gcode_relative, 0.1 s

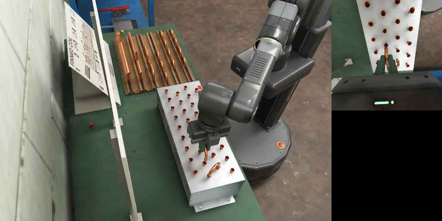R 670 236 184, 0 0 -100, -94 35 0, 9. Base. Camera 1034 532 926, -37 -50 -78, -81 58 1

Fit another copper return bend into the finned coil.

G91 G1 X0.2 Y0.0 Z-0.9 A0.0 B0.0 C0.0 S0.0
